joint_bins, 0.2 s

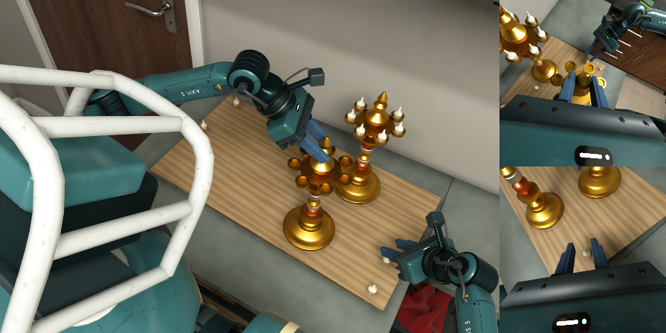R joints 29 61 -34 94 -82 57 -51, 503 -281 78, 35 62 -71, 87 -49 0, 30. L joints 79 18 -63 94 -98 69 -3, 491 -92 293, 19 -68 -71, -96 -27 0, 27. Torso joints 414. Base. Camera -52 -268 927, 53 33 -78, 53 -85 0

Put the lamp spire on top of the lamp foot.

128 128 128 128 128 128 128 70 127 128 128 128 128 128 128 35 128 128 128 128
